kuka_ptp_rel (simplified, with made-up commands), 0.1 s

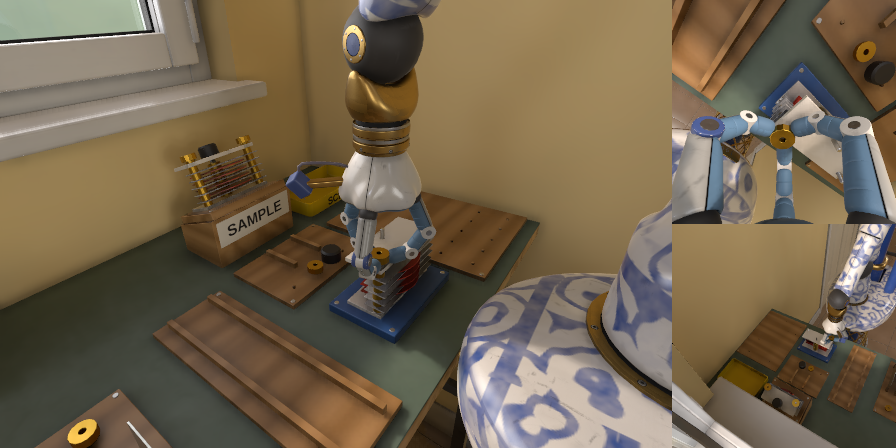R joints -39 15 -38 138 18 31 61, 358 17 86, 0 0 -100, 25 -97 0, 20, tips 0 -20 131, 15 8 131, -15 9 131. Torso joints 506. Base. Camera 149 348 365, 56 -67 -49, -78 -62 -5

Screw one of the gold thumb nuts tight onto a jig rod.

PTP_REL {A1 -2.38, A2 0.67, A3 -2.64, A4 -0.07, A5 1.83, A6 0.39, A7 10.89}
GRIP(5.3)
SET_middle({middle_x -0.7, middle_y -1.2, middle_z 0.0})
